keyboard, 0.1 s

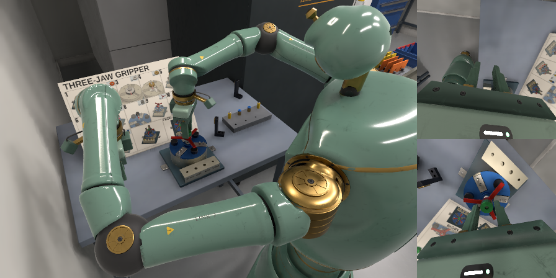R -71 554 661, 0 100 1, -19 1 -98, 34. L -229 516 450, 0 100 -1, -37 1 93, 28. Base. Camera 685, 0 67 75, 100 0 0

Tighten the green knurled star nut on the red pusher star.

R> x34
